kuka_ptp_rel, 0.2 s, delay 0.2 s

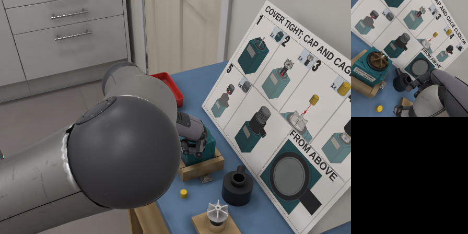R joints 133 31 56 129 -104 -72 112, 430 -40 116, 0 0 -100, 96 -27 0, 19, tips 12 17 104, 12 62 105, 5 36 62, -8 34 55. Torso joints 705. Base. Camera 218 -509 649, 29 70 -65, 92 -38 0

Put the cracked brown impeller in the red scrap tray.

PTP_REL {A1 -2.72, A2 -4.20, A3 1.24, A4 -6.42, A5 -0.03, A6 2.87, A7 -5.27}
GRIP(18.8)
